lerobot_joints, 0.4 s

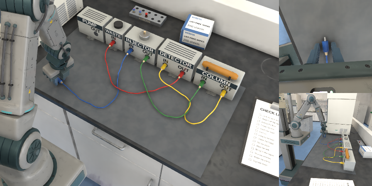R joints -14 30 11 130 26 15 -81, 418 200 838, 5 23 -97, 98 -19 0, 28. Torso joints 505. Base. Camera -118 -475 1804, 53 30 -79, 52 -85 3
{"j1.pos": -13.9, "j2.pos": 29.6, "j3.pos": 10.5, "j4.pos": 129.9, "j5.pos": 25.8, "j6.pos": 14.5, "j7.pos": -80.9, "grip.pos": 25, "t1.pos": 504.6, "forward.pos": 0.0, "left.pos": 0.0, "turn_left.pos": 0.0}

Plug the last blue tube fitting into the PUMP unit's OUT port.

{"j1.pos": -13.7, "j2.pos": 29.6, "j3.pos": 10.6, "j4.pos": 129.9, "j5.pos": 25.6, "j6.pos": 14.7, "j7.pos": -81.2, "grip.pos": 0, "t1.pos": 504.6, "forward.pos": 0.0, "left.pos": 0.0, "turn_left.pos": 0.0}
